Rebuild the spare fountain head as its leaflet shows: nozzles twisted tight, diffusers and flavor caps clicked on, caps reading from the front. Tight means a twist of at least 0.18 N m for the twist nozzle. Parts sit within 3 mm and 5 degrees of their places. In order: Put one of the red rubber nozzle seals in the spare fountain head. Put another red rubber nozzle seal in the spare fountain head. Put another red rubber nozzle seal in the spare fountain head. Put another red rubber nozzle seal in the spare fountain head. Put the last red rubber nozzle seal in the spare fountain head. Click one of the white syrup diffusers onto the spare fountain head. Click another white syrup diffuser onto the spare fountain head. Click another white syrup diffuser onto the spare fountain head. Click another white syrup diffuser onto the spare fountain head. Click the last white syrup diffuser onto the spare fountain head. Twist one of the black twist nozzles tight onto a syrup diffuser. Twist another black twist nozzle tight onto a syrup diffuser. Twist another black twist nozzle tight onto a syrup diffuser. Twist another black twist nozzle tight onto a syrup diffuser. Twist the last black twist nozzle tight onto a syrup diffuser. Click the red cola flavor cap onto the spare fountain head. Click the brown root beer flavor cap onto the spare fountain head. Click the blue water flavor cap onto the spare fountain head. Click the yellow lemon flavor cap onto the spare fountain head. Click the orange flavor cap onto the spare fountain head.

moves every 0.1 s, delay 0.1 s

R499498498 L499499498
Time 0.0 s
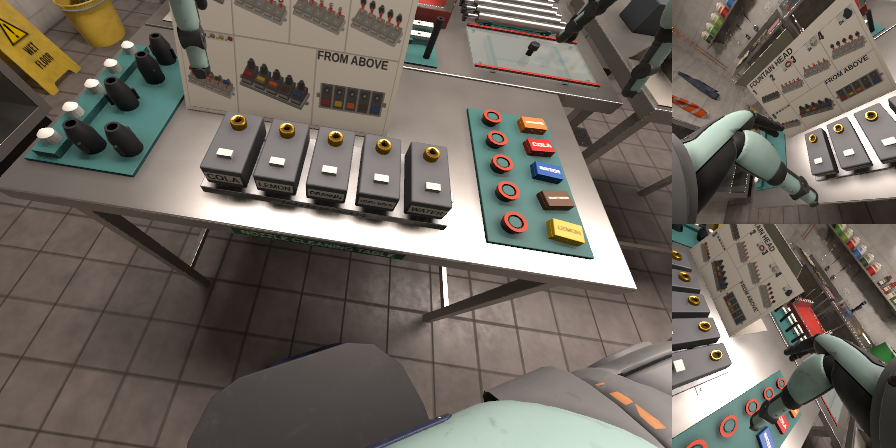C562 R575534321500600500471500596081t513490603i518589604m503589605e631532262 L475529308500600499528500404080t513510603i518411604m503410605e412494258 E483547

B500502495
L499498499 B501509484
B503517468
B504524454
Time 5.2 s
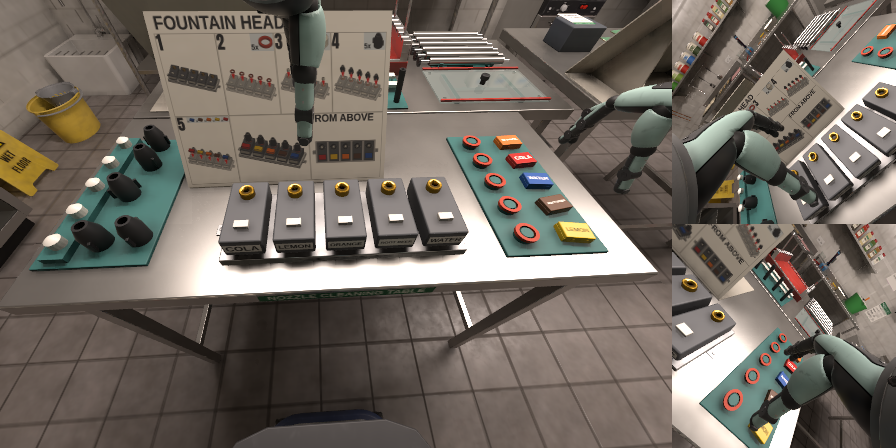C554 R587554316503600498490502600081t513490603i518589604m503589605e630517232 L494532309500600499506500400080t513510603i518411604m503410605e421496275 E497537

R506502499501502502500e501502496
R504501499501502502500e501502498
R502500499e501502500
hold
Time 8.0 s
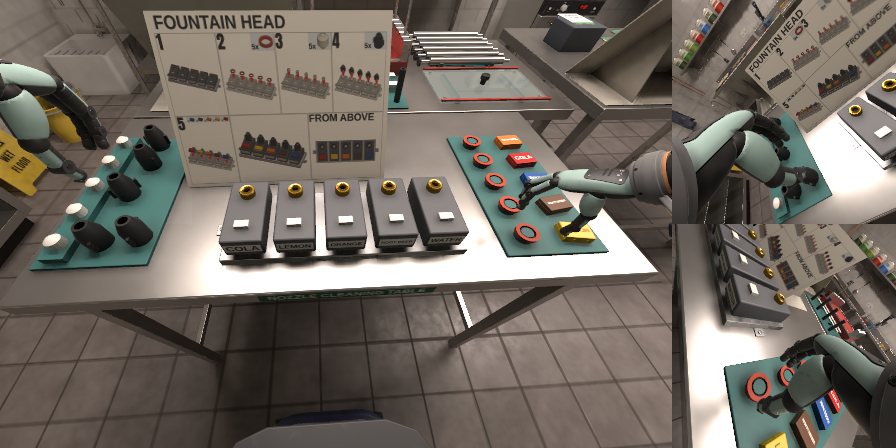C554 R590583316500600500436500577058t513504605i518575606m503575605e631521233 L428547304500600500520500402042t512487604i518433605m504433605e374517236 E497537

R500502499 L448511496500496501500
R500501499 L448510496500496500500
L449510496500496500500
L449510496501496501500
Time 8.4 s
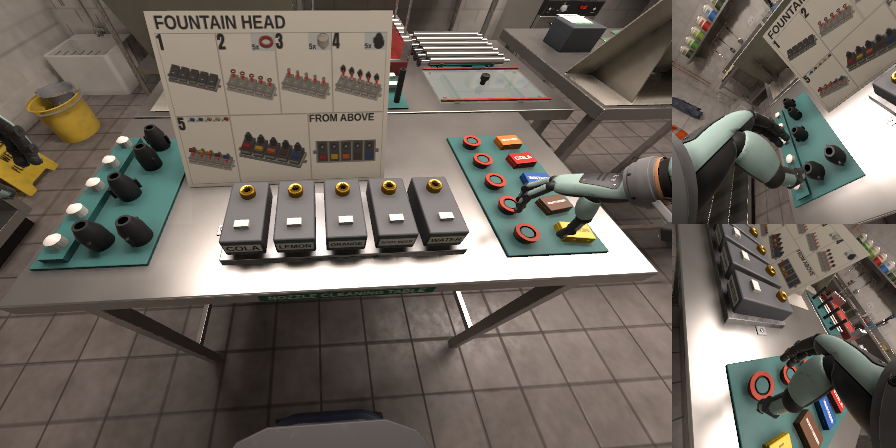C554 R590585316500600500437500577059t513504605i518575606m503575605e631521233 L405552303501600499526499403042t512488604i518433605m504433605e372520218 E497537

L449511495501496501500
L450512495500496500500
L455513496500497500500e500504485
L462514497
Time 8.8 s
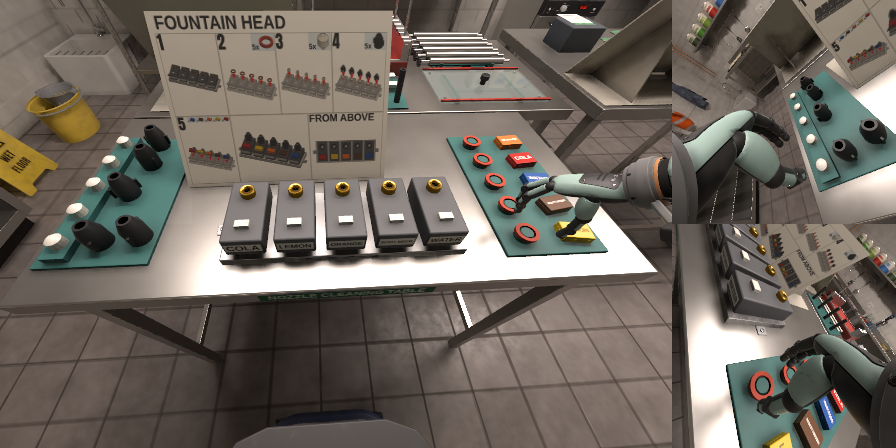C554 R590585316500600500437500577059t513504605i518575606m503575605e631521233 L384558302501600500531500405042t512488604i518433605m504433605e372521207 E497537

L475514498
L487512498500499501500
L495508498
L499505499
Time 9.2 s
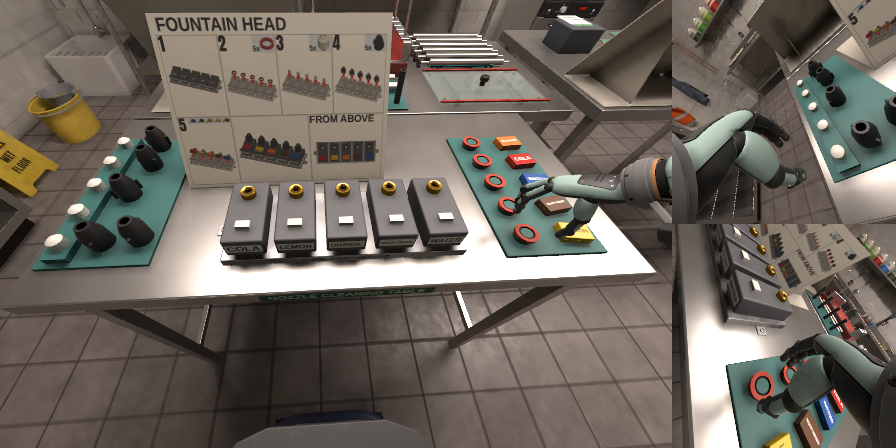C554 R590585316500600500437500577059t513504605i518575606m503575605e631521234 L376564301500600500532500405042t512488604i518433605m504433605e373522205 E497537

L501502499
hold
L500499499
hold
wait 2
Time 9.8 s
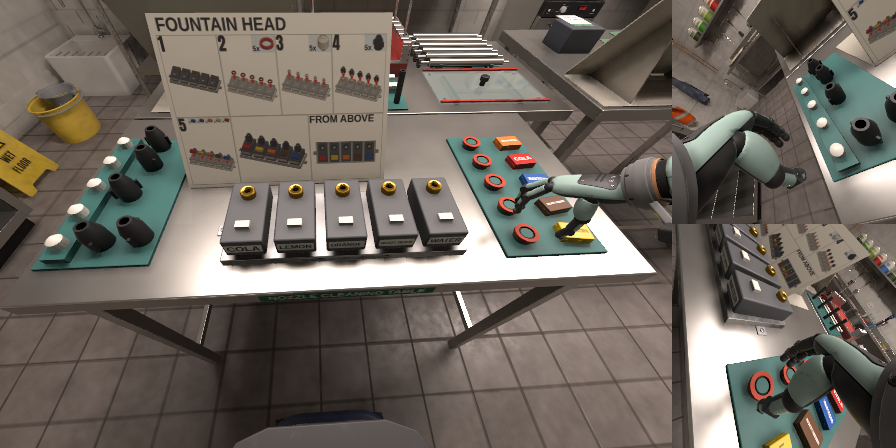C554 R590585316500600500437500577059t513504605i518575606m503575605e631521234 L376565301500600500532500405042t512488604i518433605m504433605e373521205 E497537

hold
hold
R501499499 L501497498
hold
L500498499
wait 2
R500507499
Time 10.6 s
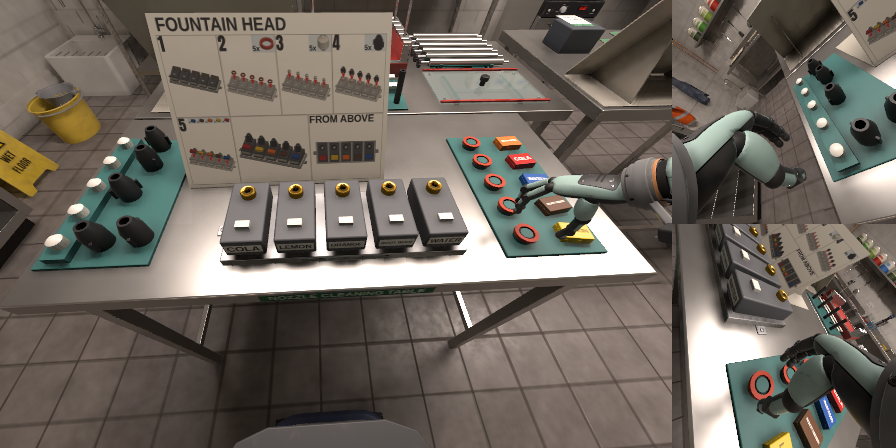C554 R590585316500600500437500577059t513504605i518575606m503575605e631521234 L376565301500600500532500405042t512488604i518433605m504433605e373521205 E497537

R501515499
R501516499
R501513499
R501509499
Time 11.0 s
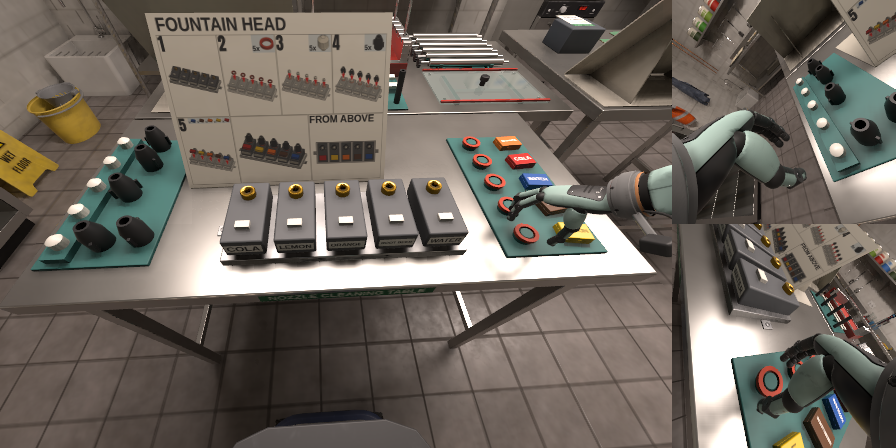C554 R590592316500600500437500577059t513504605i518575606m503575605e632523235 L376565301500600500532500405042t512488604i518433605m504433605e373521205 E497537

R500505499
hold
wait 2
R500499499t500505500i500496500m500494500
R500500499t500510500i500490500m500489500
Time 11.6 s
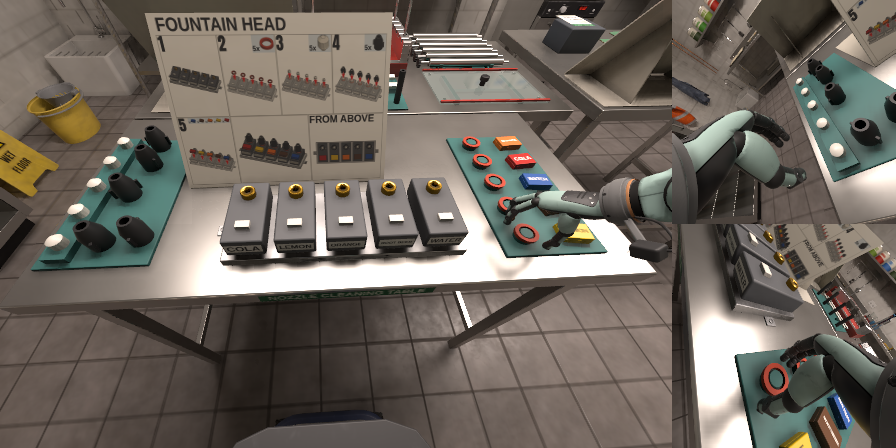C554 R590594316500600500437500577059t513504605i518575606m503575605e632523236 L376565301500600500532500405042t512488604i518433605m504433605e373521205 E497537

Rt500511500i500489500m500488500
Rt500503500i500499500m500499500
Rt501516497i500490498m500495498
Rt500502500i500496500m500497500
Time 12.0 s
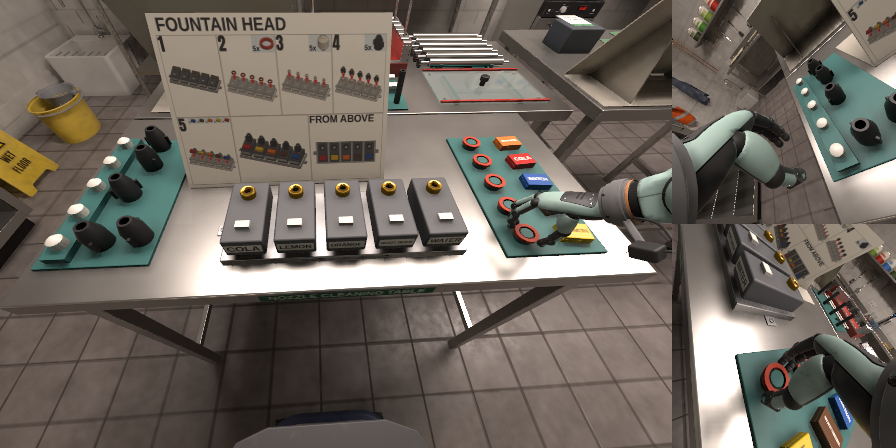C554 R590594316500600500437500577041t513513605i518567606m503566605e632523236 L376565301500600500532500405042t512488604i518433605m504433605e373521205 E497537

Rt500501500i500498500m500499500
R501496499t501513498i499490499m500496500
R500487499t502527492i499483496m500492498
R498475499t503530489i499481494m500491497
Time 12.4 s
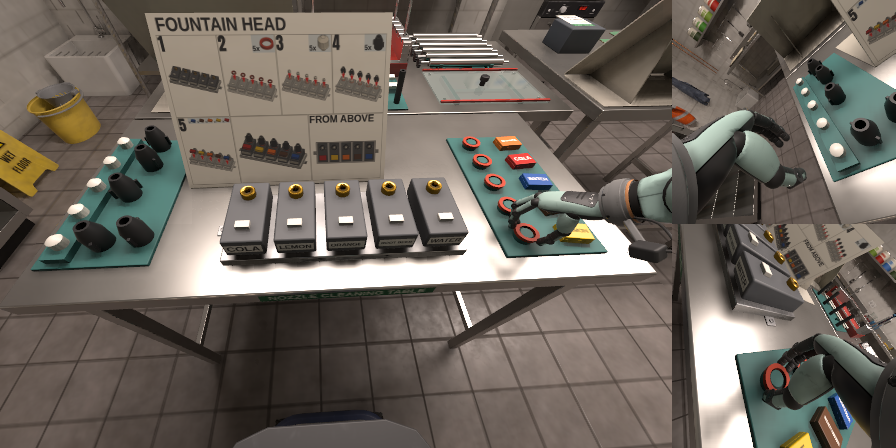C554 R590593316500600500437500577033t513517604i518563605m503563605e632522235 L376565301500600500532500405042t512488604i518433605m504433605e373521205 E497537

R489464500t502526492i500481495m500489497
R477459501t501518495i500486497m501492498
R463467503t501513497i500489498m501493499
R453479504t500510498i499492499m501495500
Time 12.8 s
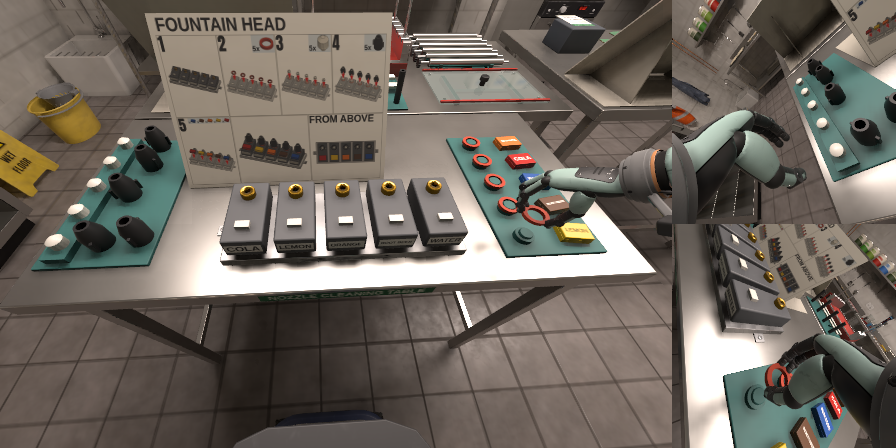C554 R583578317500600500437500577031t513519604i518562605m503563605e631522237 L376565301500600500532500405042t512488604i518433605m504433605e373522205 E497537

R448489505t500508498i499494499m500496499
R446495505t500506499i499496499m500497499
R446498504t500504499i499497499e487510545
R446498504t500503500i500498500m500498500e483507546
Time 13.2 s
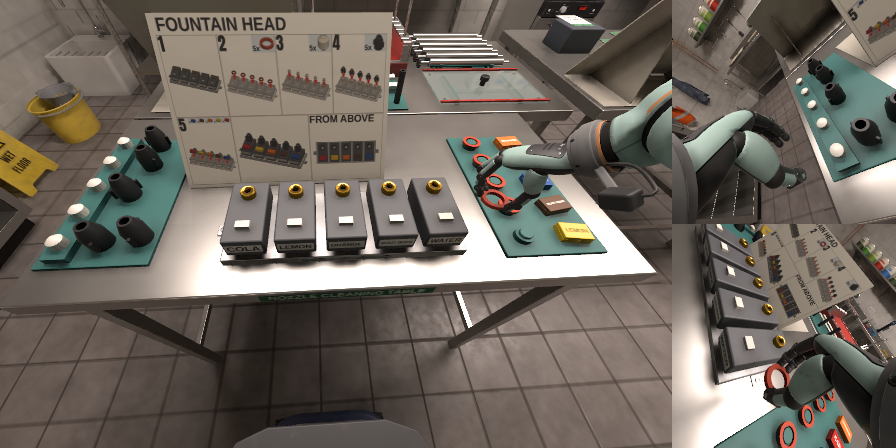C554 R560574319501600500437501577033t513517604i518562605m503562605e628526254 L376565301500600500532500405042t512488604i518433605m504433605e373522205 E497537

R446498504t500503500e477507548
R446499504t500506500i500497500e473506547
R446499504
R446498504t501505499
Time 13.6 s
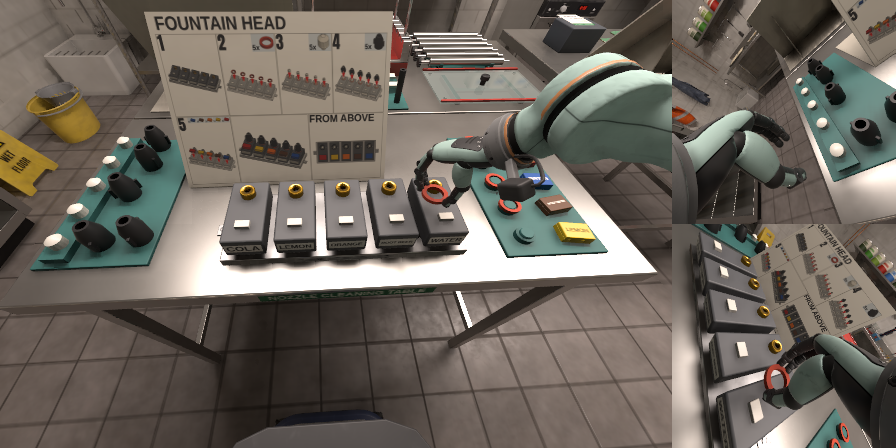C554 R536574321501600500437501577034t513516605i518562605m503563606e616528274 L376565301500600500532500405042t512488604i518433605m504433605e373521205 E497537

R446499504t500503499i499498499
R447499504
R447498504t500502500i500499500
R447499504t500504499i500498500
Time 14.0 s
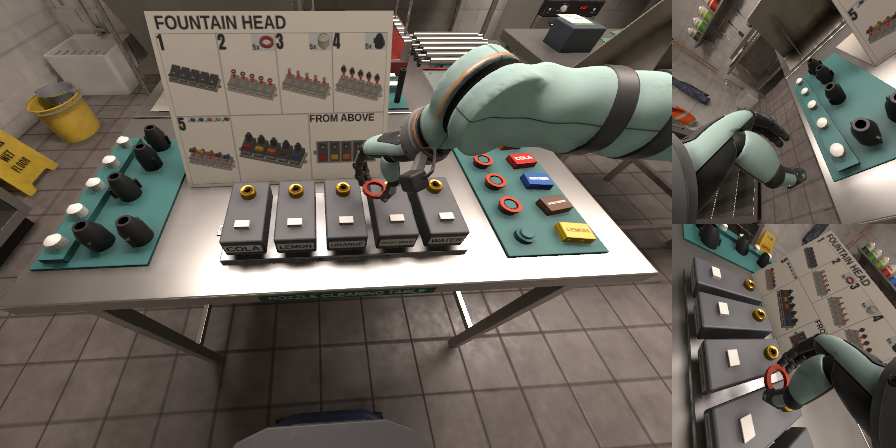C554 R512574323501600500436501577034t513516604i517562605m503562606e596529290 L376565301500600500532500405042t512488604i518433605m504433605e373521204 E497537

R447499504t501509499i500496500
R447499505
R448499505t500507499
R448499504t500504499i500497499
